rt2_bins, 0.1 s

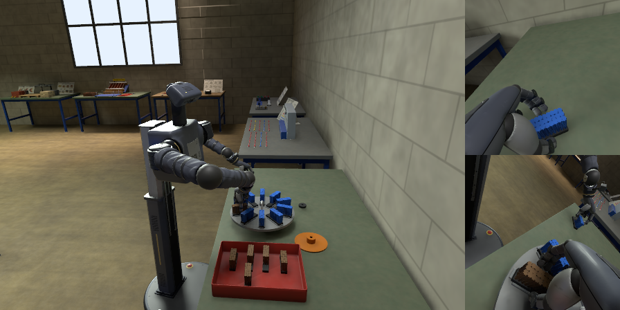R 357 -17 906, 0 0 -100, -51 86 0, 44, tips 15 17 124, 24 76 126, 6 76 125, -10 40 66, -21 39 60. L 263 458 843, 26 -26 -93, -70 -71 0, 45, tips 15 -17 124, 24 -77 125, 7 -76 125, -10 -40 66, -21 -39 60. Base. Camera 761 -1270 1645, -31 89 -33, 95 32 -3

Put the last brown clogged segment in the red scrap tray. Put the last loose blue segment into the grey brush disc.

0 128 128 128 128 128 128 170 128 133 128 128 123 128 128 123 128 128 128 128 128 128 128 128 128 128 128 128 128 163 128 123 128 128 132 128 128 133 128 128 128 128 128 128 128 128 128 128
